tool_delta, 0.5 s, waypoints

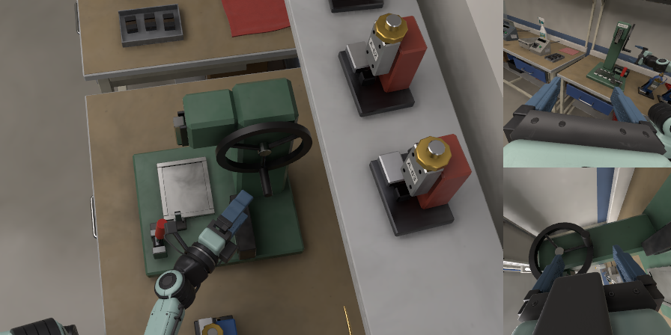R 23 1305 510, 58 6 81, -8 100 -1, 94. L -677 1254 498, 82 20 53, 55 -2 -84, 94. Camera 2413, 3 91 42, 100 -3 0

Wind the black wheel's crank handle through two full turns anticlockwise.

R500500484500500500500 L500500500
